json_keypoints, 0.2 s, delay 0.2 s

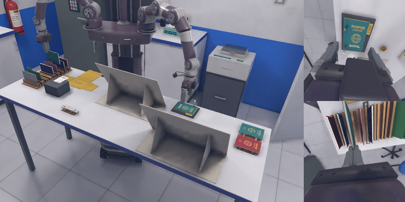R 77 -554 171, 3 7 -100, 93 -36 0, 5. L 413 489 94, 2 -2 -100, 91 -40 2, 94. Base. Camera 1700 409 915, -82 -8 -56, -12 99 3
{"right": {"points": [73.6, -562.4, 290.4, 65.6, -549.5, 170.7, 88.8, -558.4, 170.8]}, "left": {"points": [410.4, 490.8, 213.7, 464.7, 465.6, 95.1, 360.5, 511.7, 92.4]}, "base": [0.0, 0.0, 0.000]}

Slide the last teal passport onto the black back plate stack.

{"right": {"points": [102.7, -522.9, 350.2, 91.1, -503.1, 232.0, 109.1, -511.9, 230.4]}, "left": {"points": [369.1, 435.4, 257.9, 422.2, 384.2, 147.4, 327.9, 446.3, 132.0]}, "base": [0.0, 0.1, 0.000]}
